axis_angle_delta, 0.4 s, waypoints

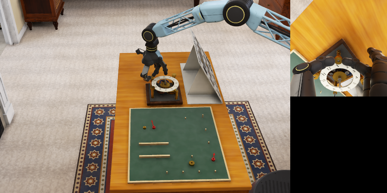R 917 -210 91, 0 0 -100, -44 -90 0, 18, tips 0 -22 157, 30 95 176, 0 19 159, -30 94 176. Camera 600 1388 1205, 17 -78 -61, -98 -21 -1

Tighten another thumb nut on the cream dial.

position: 0.0 0.2 -0.1; rotation: -0.63 0.29 0.72 0.5; gripper: 1.9; thumb: 0.0 -0.1 0.0; index: 0.0 0.0 0.0; middle: 0.0 0.1 0.0; ring: 0.0 0.0 0.0
